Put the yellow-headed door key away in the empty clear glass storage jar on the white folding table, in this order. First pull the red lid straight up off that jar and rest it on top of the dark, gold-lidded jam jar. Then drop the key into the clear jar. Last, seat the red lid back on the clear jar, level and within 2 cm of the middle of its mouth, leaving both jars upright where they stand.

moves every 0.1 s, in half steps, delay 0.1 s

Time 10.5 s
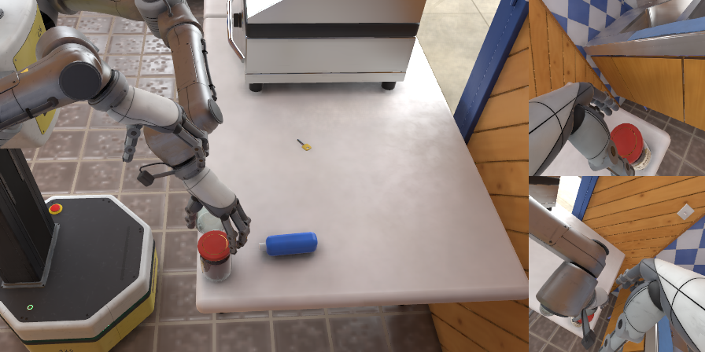C548 R464655406500600500600500505104t509490633i525612635m507613635r489613631e371617353 L483714404494599488411500545093t510504634i525395636m507395636r489394631e452645507

hold
hold
Li499500500m500501500
Lt500501500i497498500m499515498r500508500
Lt499504500i494495500m498543481r499537492
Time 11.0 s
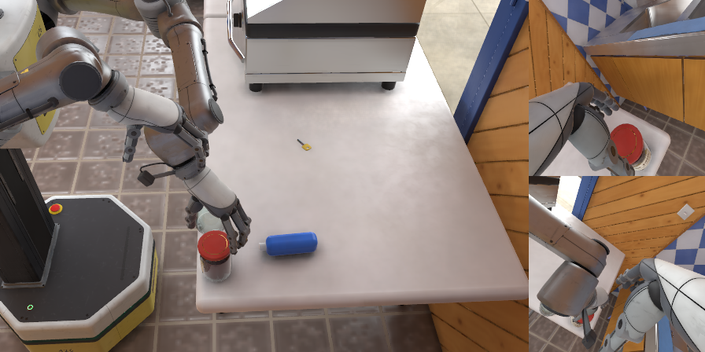C548 R464655406499600500600500505104t509490633i525612635m507613635r489613631e371617353 L483714404494599488411500545092t510504634i525395636m507396635r489395631e452646507

Lt499506499i493494499m499550461r500558467
Li494496499m502536451r500548450
Lr502521453
Lm501503486r501503475
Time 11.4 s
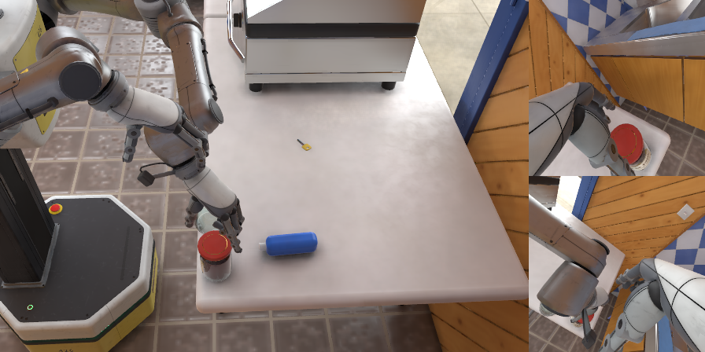C548 R464655406500600500600500505104t509490633i525612635m507613635r489613631e371617353 L483714404494599488411500545073t509510633i516389635m507453584r489458581e452646507

Lm500500496
Lr500499497
L503498514500496500500t501494501i500503501
L513498533500490500500t501491501i500507501
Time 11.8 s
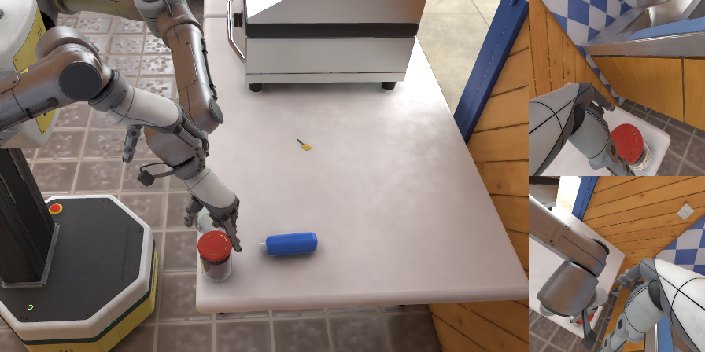C548 R464655406499600500600500505104t509490633i525612635m507613635r489613631e371617353 L483714404494599488411500545072t509509633i516390635m507453580r489456572e453645508

L527496554502482499500t502489500i500510500
L536498570504476501500t502490500i500510500
L542498581504472501500t502490497i500509498
L547500590504470501500t502490494i500509495
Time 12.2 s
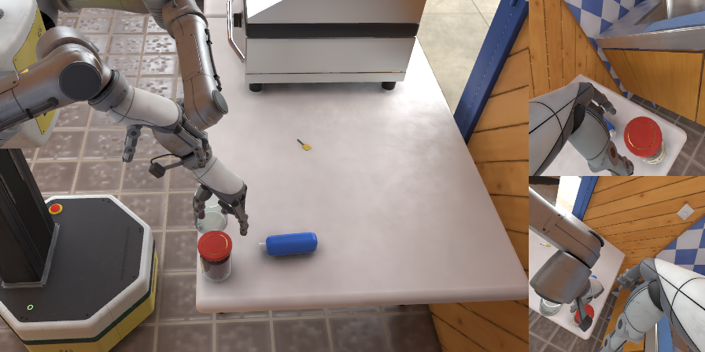C548 R464655406500600500600500505104t509490633i525612635m507613635r489613631e371617353 L491714419496599489404499529049t511494633i516404635m507453580r489456571e456641516

L551502595504470501500t502490492i500509492
L553502594504470501500t502491491i500509490
L553506594504468501500t502491494i500509493
L551510595504468501500t502491497i501509497
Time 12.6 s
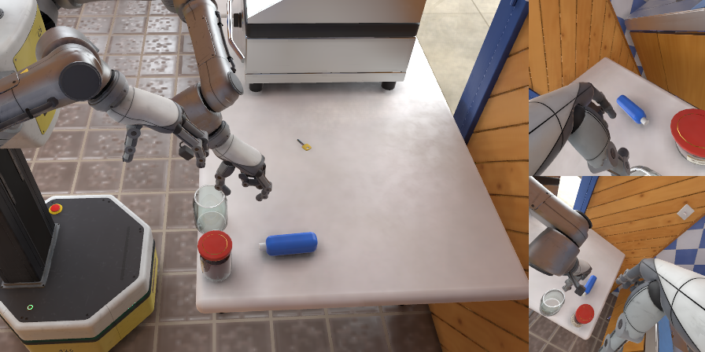C548 R464655406500600500600500505104t509490633i525612635m507613635r489613631e371617353 L501715436498599490400499509031t514482624i516416625m507453580r489456571e459639527

L550514597506470500500i500504499
L548516598506470500500t501496500i501504500
L549516595504470501500t498506503i500503499m500500499
L551516595504470501500t499508501i500501500m500501500
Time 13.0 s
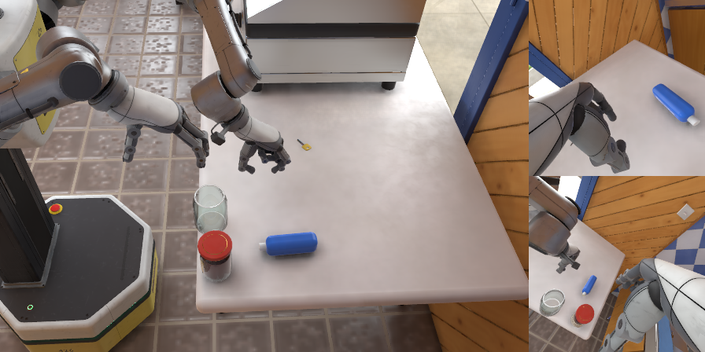C548 R464655406500600500600500505104t509490633i525612635m507613635r489613631e371617353 L513719459499600493401498484022t515476623i517424623m507453580r489456571e461639537

L553516594504470501500t500503499i500501500
L552516592504470501500t501498498m500500501
L550516593504470501500t501496499
L549518595504470501500t501494500
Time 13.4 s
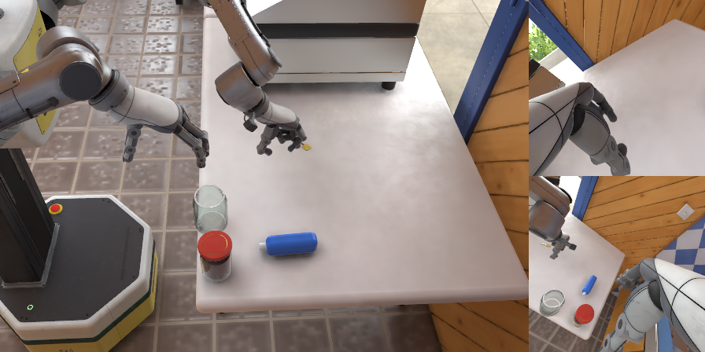C548 R464655406500600500600500505104t509490633i525612635m507613635r489613631e371617353 L523722477500600495406498465024t515479622i517425623m507453580r489456571e463642545

L548518593504470501500t500499500i500501500
L548518593504470499500t500496499i501505499m500500497r500500498
L545524584504472499500t500498500i500500501m500500499r500501500
L538534569504478499500t500497500i500502500
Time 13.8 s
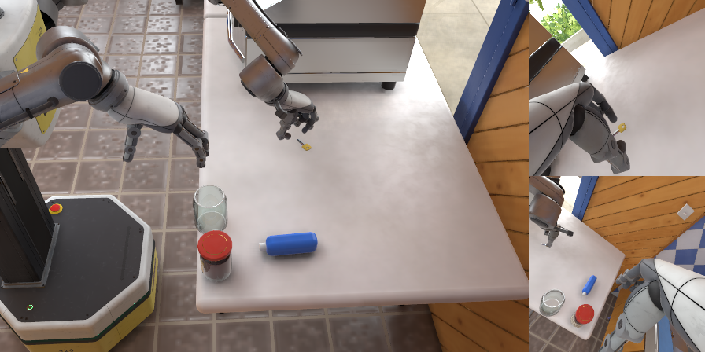C548 R464655406500600500600500505104t509490633i525612635m507613635r489613631e370617353 L535727499500600498418499443018t516474622i518427623m507453579r489456570e464646551

L525542549504486499500t500499500i499498500m500500502r500500501
L513542527m500500501
L504532511i500498500
L499514504
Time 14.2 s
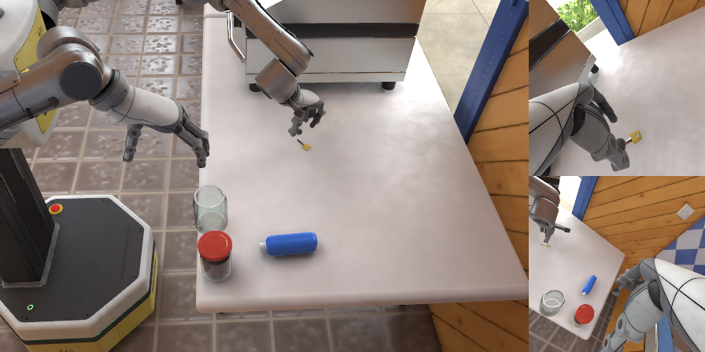C548 R464655406499600500600500505104t509490633i525612635m507613635r489613631e370617353 L539735506500600500422500438018t516473622i517425623m507453580r489457571e465653551

hold
L496498501500500500500
hold
L498506501
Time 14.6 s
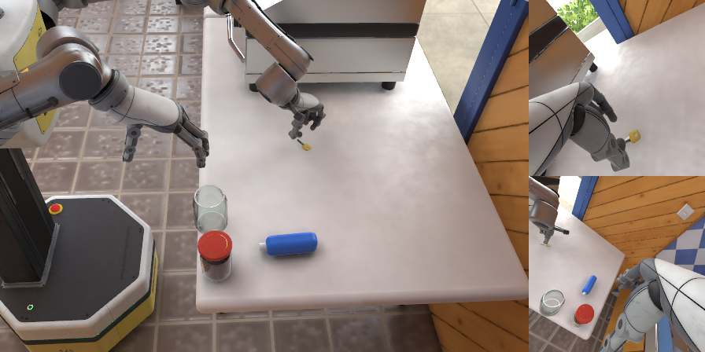C548 R464655406500600500600500505104t509490633i525612635m507613635r489613631e370617353 L539737506500600500422500438018t516473622i517425623m507453580r489456571e465653551

L500518500
L501532502
L499540503
L498540501
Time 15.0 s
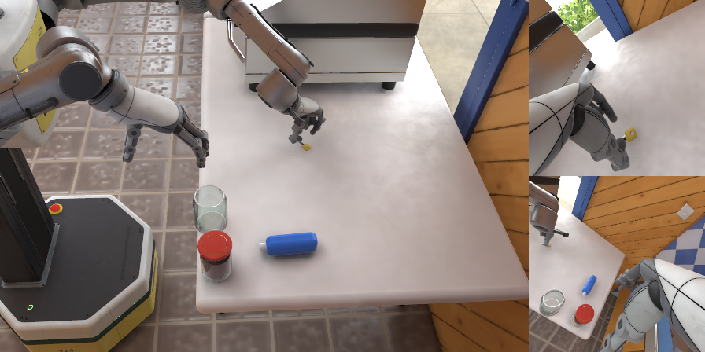C548 R464655406500600500600500505104t509490633i525612635m507613635r489613631e370617353 L540743506500600500422500438018t516473622i517425623m507453580r489456571e465657550

L498532501
L496522501
L496514501
L499506503
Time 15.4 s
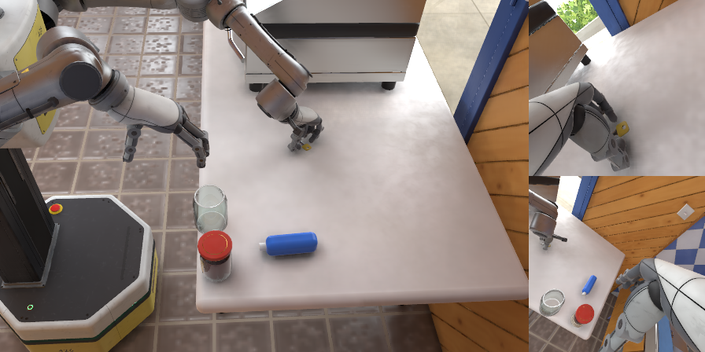C548 R464655406499600500600500505104t509490633i525612635m507613635r489613631e370617353 L540749506500600500422500438018t516473622i518425623m507453580r489456571e465661548

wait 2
Lt500499500i500500501
Lt501496500i500503501
hold
Lt500496501i500504501
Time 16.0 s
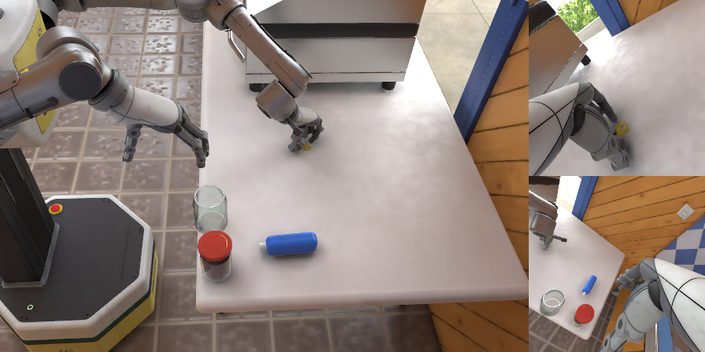C548 R464655406500600500600500505104t509490633i525612635m507613635r489613631e371617353 L540749506500600500422500438015t516471622i518427623m507453580r489456571e465661548

Lt500496501i500504501
Lt501495500i501504500
Lt501494500i501505501
Lt501494500
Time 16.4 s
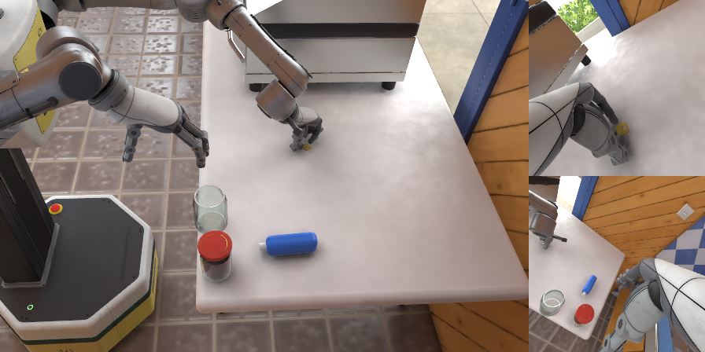C548 R464655406500600500600500505104t509490633i525612635m507613635r489613631e371617353 L540749506500600500422500438007t517465622i518431623m507453580r489456571e465661548

Lt500499500i499500501
Lt500495498i500505498m500500499r500500499
Lt501490495i501510495m500500497r500500497
L496496501t501486494i502513494m500500496r500500497
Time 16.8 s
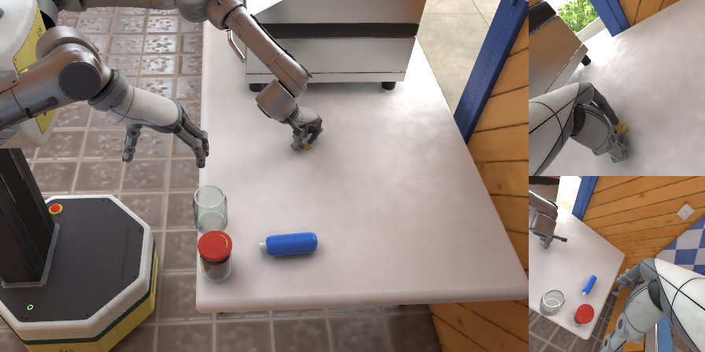C548 R464655406500600500600500505104t509490633i525612635m507613635r489613631e371617353 L540749506500600500422500438006t517464623i518432624m507453579r489456570e465661548

L496488501t501486494r500500497
L496474501t501485495m500500497r500500497
L498462501t501485495i502514494m500500497r500500497
L498458501t501485495m500500497r500499497
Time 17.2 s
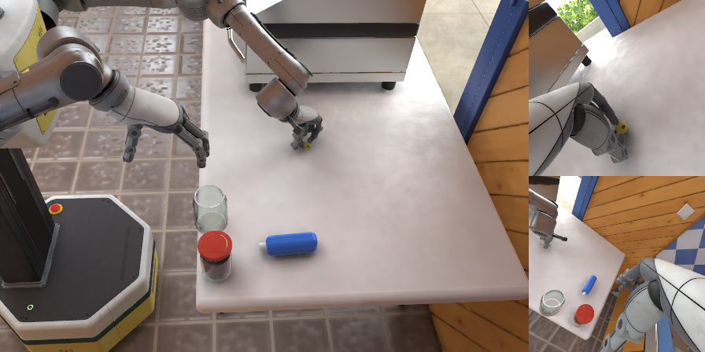C548 R464655406499600500600501505104t509490633i525612635m507613635r489613631e370617353 L540744506500600500422500438006t517464623i518432624m507453574r489456566e465658549

L499458503t501486494m500500497r500499497
L498472501t501486494i503514493m500500497r500499497
Lt501486494m500500497r500499497
Lt501486494m500499497
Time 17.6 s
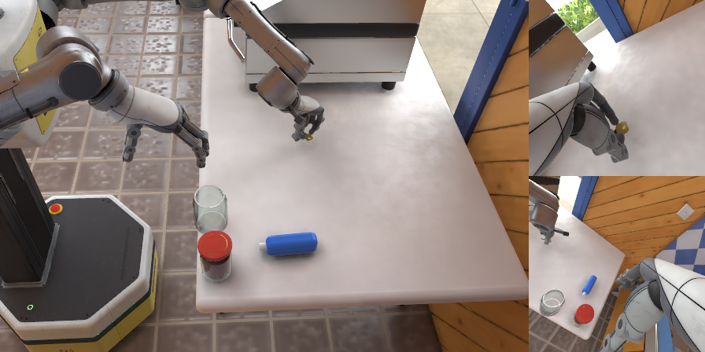C548 R464655406500600500600500505104t509490633i525612635m507613635r489613631e370617353 L540739506500600500422500438006t517464623i518432624m507453571r489455562e465655550

Lt501486495r500499499
Lt501486495m500499498r500499499
Lt501486495m500499499
L490494495500504500500t501486494
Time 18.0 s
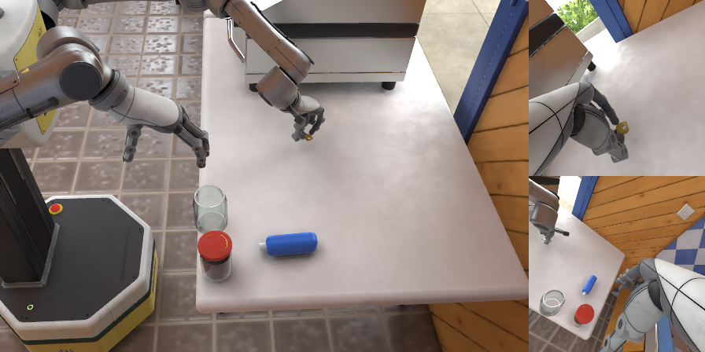C548 R464655406499600500600501505104t509490633i525612635m507613635r489613631e370617353 L540739506500600500422500438006t517464623i519432624m507452568r489454560e465655550

L479486482500510500500t501486494
L466478469500516500500t501486495
L456472458500520500500t501486495
L448468446500524500500t501486495
